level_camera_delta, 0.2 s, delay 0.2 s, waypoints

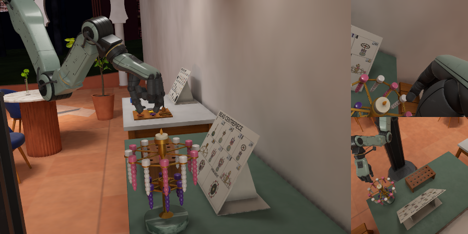R -91 201 974, 3 100 -1, 95 -3 -30, 17, tips 19 31 149, 20 81 150, 8 53 89, -13 48 80. Camera 594, -1 23 97, 100 5 0

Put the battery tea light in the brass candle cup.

R478490488500510500503t500498500i499502500m500500500r500500500
